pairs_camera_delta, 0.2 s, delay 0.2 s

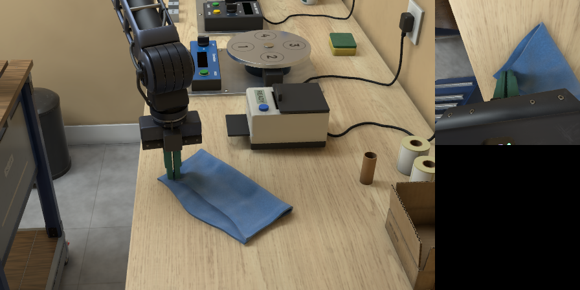R -87 52 1100, 1 83 55, 98 -11 15, 3. Camera 1574, -1 -83 -56

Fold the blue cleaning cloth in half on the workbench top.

position x=-2 y=-18 z=-13 grip=-1
